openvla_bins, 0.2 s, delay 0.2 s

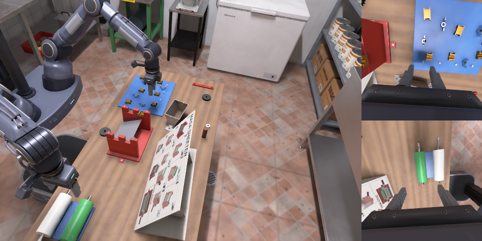R -355 209 721, -8 67 73, -97 -23 11, 75. L -148 -155 1217, -9 68 73, 22 -70 68, 37. Base. Camera 933, 8 -67 -73

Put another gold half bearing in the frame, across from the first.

128 128 128 128 128 128 174 128 137 150 128 128 128 87 128 128 128
